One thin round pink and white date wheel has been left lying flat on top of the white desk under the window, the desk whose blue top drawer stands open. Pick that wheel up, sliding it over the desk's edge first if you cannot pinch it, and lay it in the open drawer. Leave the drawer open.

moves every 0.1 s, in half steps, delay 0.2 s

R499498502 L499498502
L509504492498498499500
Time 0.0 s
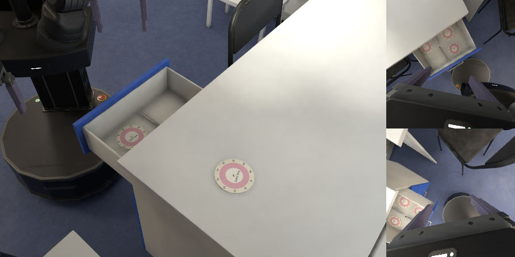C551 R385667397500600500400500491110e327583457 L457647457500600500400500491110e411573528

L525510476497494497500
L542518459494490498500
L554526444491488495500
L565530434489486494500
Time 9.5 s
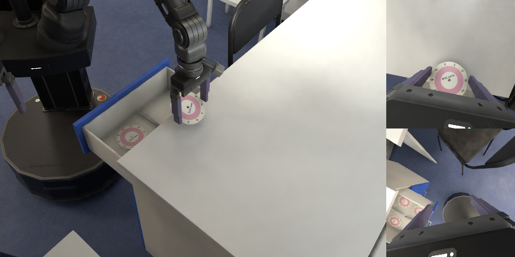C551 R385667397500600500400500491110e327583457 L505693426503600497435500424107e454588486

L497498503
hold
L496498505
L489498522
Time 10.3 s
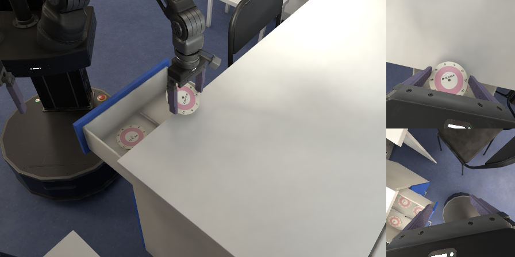C551 R385667397500600500400500491110e327583457 L502692435500600500436500423107e451584491

L461510595502500501500
L462532590
L468554580
L477576556
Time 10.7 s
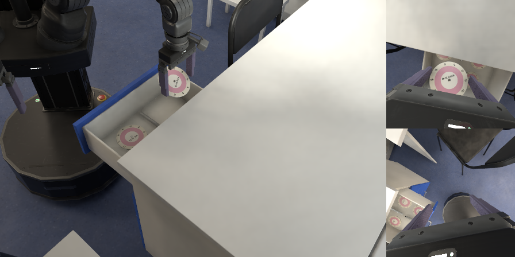C551 R385667397500600500400500491110e327583457 L494694455500600500436500423107e442577502

L486592533
L493602515
L498600506
L499590502e558546467
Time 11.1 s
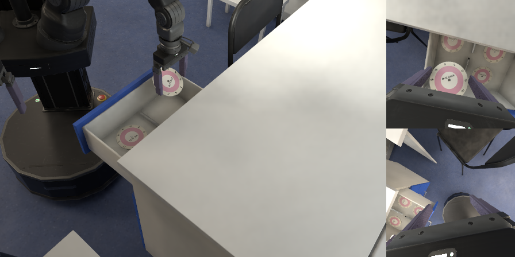C551 R385667397500600500400500491110e327583457 L489710467499600500436500423107e445579501

L499578502
L499560502
L496544502
L495536503
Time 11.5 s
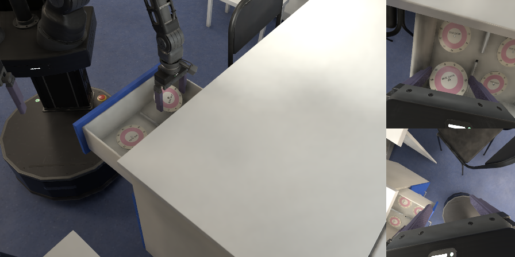C551 R385667397500600500400500491110e327583457 L489731468499600501436500423107e457589493

L493534505
L495534503
L495530503
L497516503
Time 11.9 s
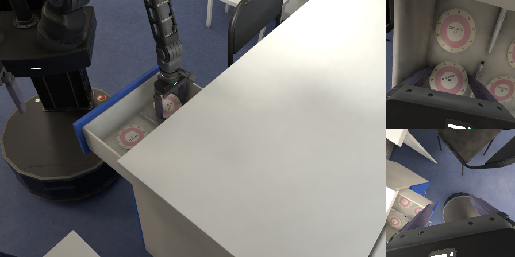C551 R385667397500600500400500491110e327583457 L488740468500600500436500423107e462594489

hold
hold
hold
L497502503500500500514
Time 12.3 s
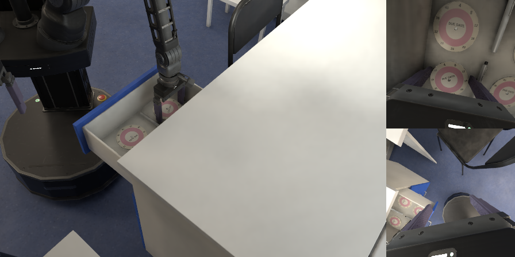C551 R385667397500600500400500491110e327583457 L488744469500600500436500423107e464597488

hold
hold
hold
hold
hold
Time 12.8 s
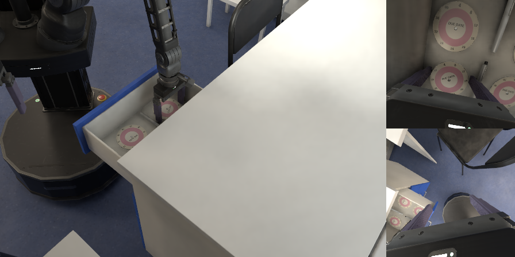C551 R385667397500600500400500491110e327583457 L487744469500600500436500423110e464597487

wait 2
L499484502
L499464502
L499440502
L497424503
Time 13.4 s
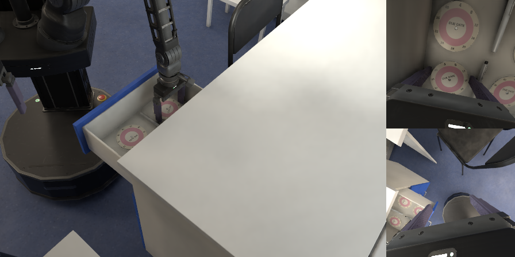C551 R385667397500600500400500491110e327583457 L488743469500600500436500423110e464596488

L499412502
L499404502
L499400502
L497400500
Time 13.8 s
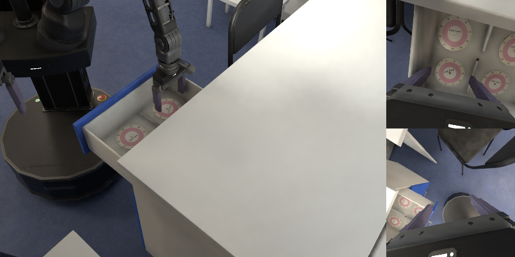C551 R385667397500600500400500491110e327583457 L488728469500600500436500423110e454586495

L497404500
L499410502
L498426499
L498442499
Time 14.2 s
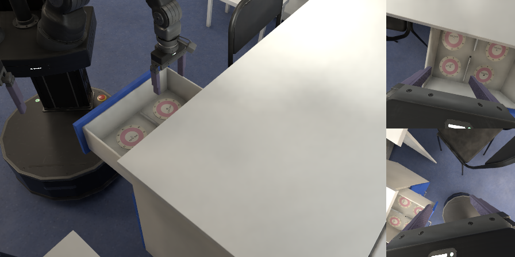C551 R385667397500600500400500491110e327583457 L487706469500600500436500423110e440577504

L499468502
hold
hold
hold
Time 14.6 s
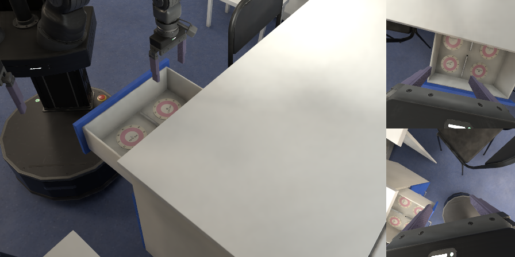C551 R385667397500600500400500491110e327583457 L487694469500600500436500423110e433574509

hold
hold
hold
hold
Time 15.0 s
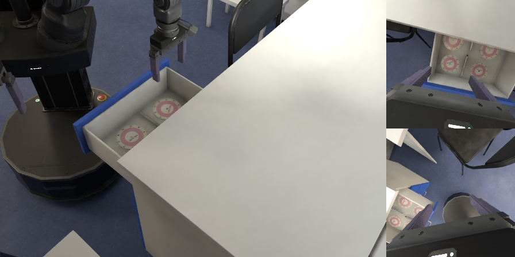C551 R385667397500600500400500491110e327583457 L488694469500600500436500423110e434574508

hold
hold
hold
hold
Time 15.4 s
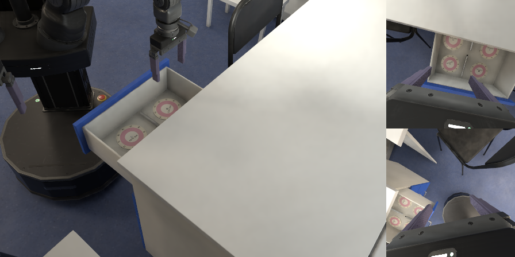C551 R385667397500600500400500491110e327583457 L488694469500600500436500423110e434574508

hold
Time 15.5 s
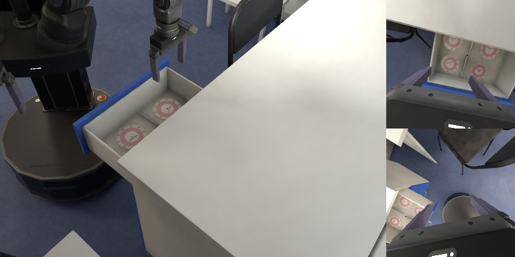C551 R385667397500600500400500491110e327583457 L488694469500600500436500423110e434574508

hold
hold
hold
hold
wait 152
done
